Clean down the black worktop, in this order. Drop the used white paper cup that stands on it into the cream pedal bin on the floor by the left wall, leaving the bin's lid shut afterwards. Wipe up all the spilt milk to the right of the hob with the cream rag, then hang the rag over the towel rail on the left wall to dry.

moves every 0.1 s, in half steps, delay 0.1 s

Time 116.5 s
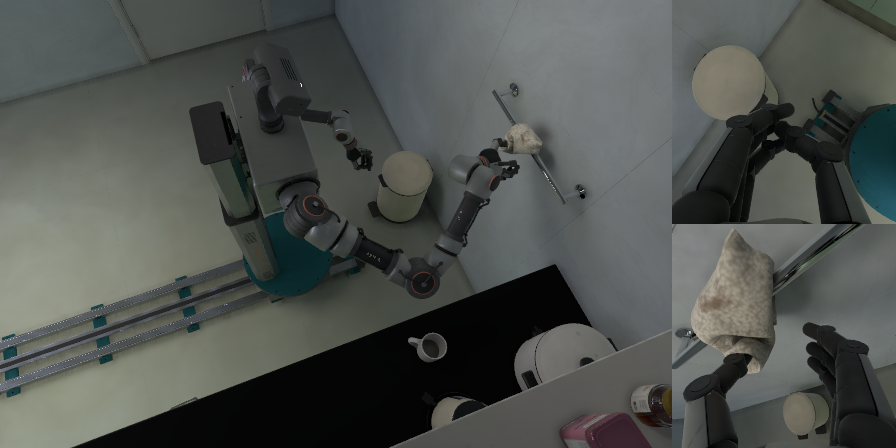C567 R636811440576547545517552416061t500455645i523532651m500534647r477538650e561818345 L534939508545587479439513421000t500498641i523502644m500489650r477502644e427875540

Ri500511499r500510498 Lt500498499i500499500
Ri500510499r500510498 Lt500499499m500513494r500499500
Ri500511498r500510498 Lt500498499
Ri500510498r500509498 Lt500495497i500502499m500515493r500502499
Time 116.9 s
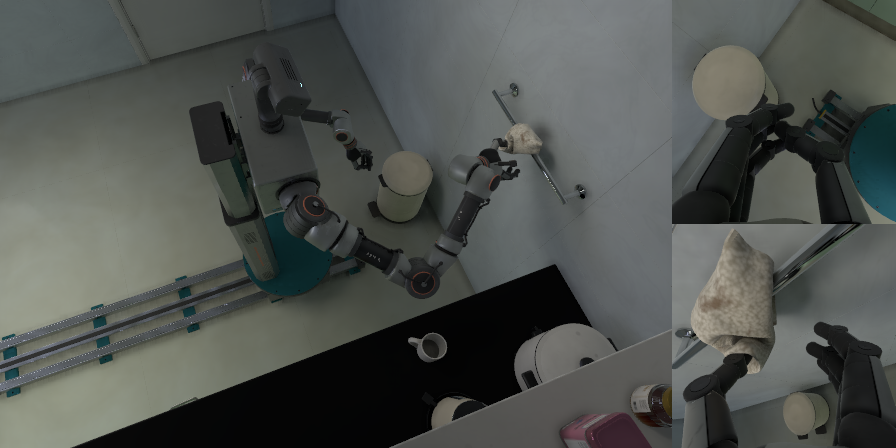C567 R636811440576547545517552416062t500454645i523544650m500534647r477550649e561818345 L534939508545587479439513421000t500498641i523502644m500489649r477502644e427875540

Ri500510498 Lt500489494i500505498m500518492r500505498
Ri500509498 Lm500519492
Lt500492496i500502499m500517492r500502499
Ri500503499 Lt500501501i500496502m500513495r500496502
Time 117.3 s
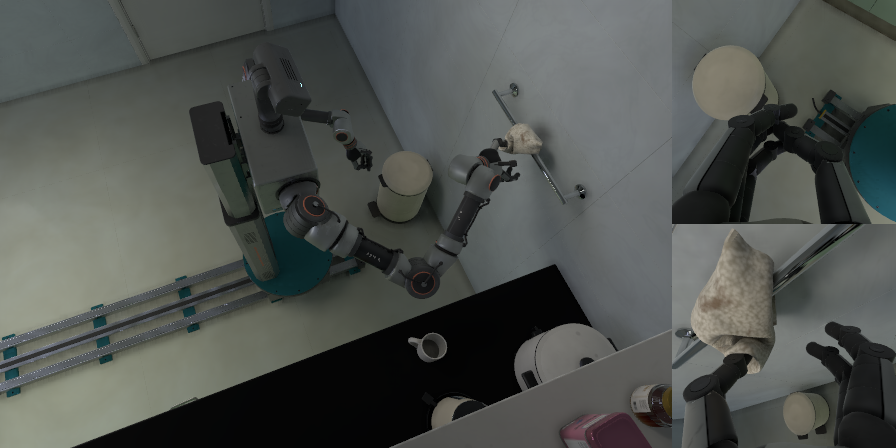C567 R636811440576547545517552416061t500455645i523555647m500534647r477557647e561818345 L534939508545587479439513421000t500496640i523505643m500488650r477505642e427875540

Lt500502501i500494502m500512495r500494502
Lt500501501i500496502m500513495r500496502
Lt500496498i500501500m500515494r500501500
Lt500491495i500504498m500517492r500504498
Lt500494497i500502499m500515493r500502499
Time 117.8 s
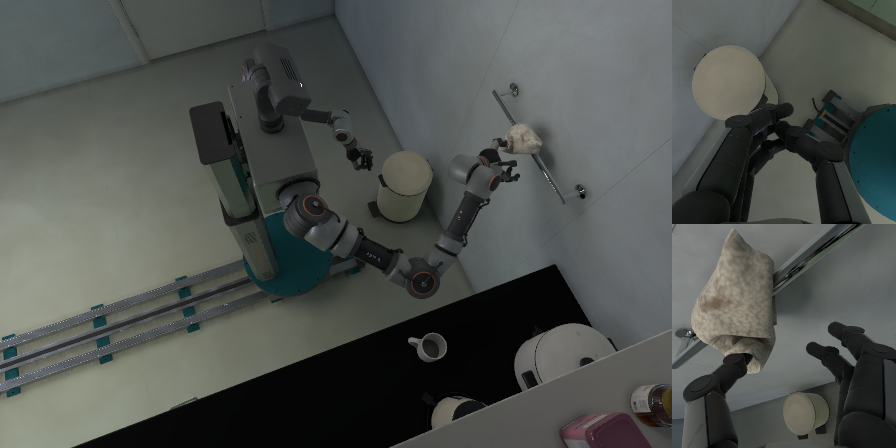C567 R636811440576547545517552416061t500455645i523557647m500534647r477557647e561818345 L534939508545587479439513421000t500498641i523502644m500489650r477502644e427875540

Lt500497499i500499500m500514494r500499500
Lt500497499i500499501r500499501
Lt500496498
Lt500497498
Lt500499500i500499501m500513495r500499501
Lt500500501m500512495r500498501
Lt500499500i500499500m500513494r500499500
Lt500502502i500497501m500511496r500497501
Lt500502501i500498500m500511495r500498500
Lt500499500i500499500m500512495r500499500
Lt500497498i500501499m500513494r500501499
